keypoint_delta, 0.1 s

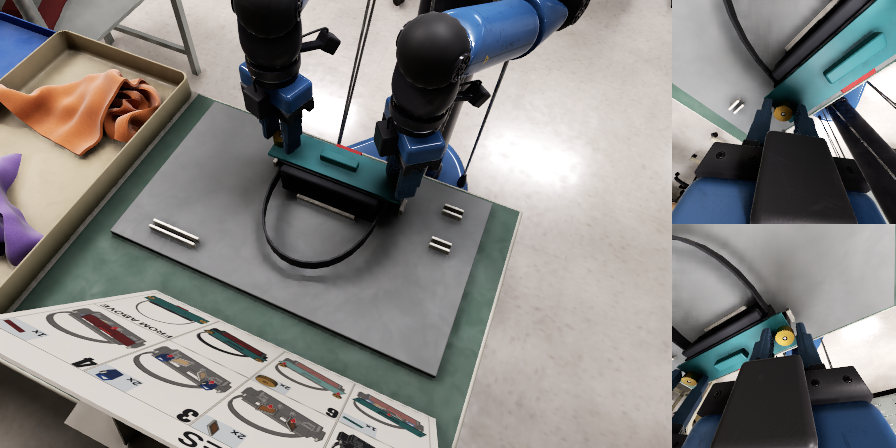R -68 548 480, 0 100 0, -74 0 67, 34. L 110 546 402, 0 100 -1, -24 1 97, 34. Base. Camera 632, 2 86 51, 100 -3 0

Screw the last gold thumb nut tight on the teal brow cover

R500500501513501522489501477 L500500500477501488522501511 B500500500
